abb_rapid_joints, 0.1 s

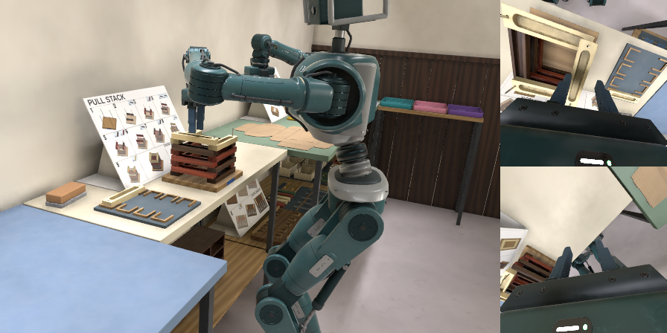R joints 114 86 -91 133 -73 105 -79, 292 -333 232, 1 -1 -100, -79 -62 0, 45. L joints 94 27 -84 101 95 -97 64, 430 69 190, 0 1 -100, 19 98 1, 45. Torso joints 364. Base. Camera 108 1356 493, 11 -95 -30, -99 -13 6
T_ROB_R: MoveAbsJ [113.7,86.0,-90.9,132.9,-73.4,105.4,-79.0], vmax, fine, tool0;
T_ROB_R: g_MoveTo 44.7;
T_ROB_L: MoveAbsJ [93.9,26.7,-84.0,101.4,94.9,-97.3,64.4], vmax, fine, tool0;
T_ROB_L: g_MoveTo 44.7;
Set_torso [363.8];
Set_base [0.0,0.0,0.0];

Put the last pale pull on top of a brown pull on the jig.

T_ROB_L: MoveAbsJ [94.6,28.7,-83.6,99.2,95.4,-98.2,68.8], vmax, fine, tool0;
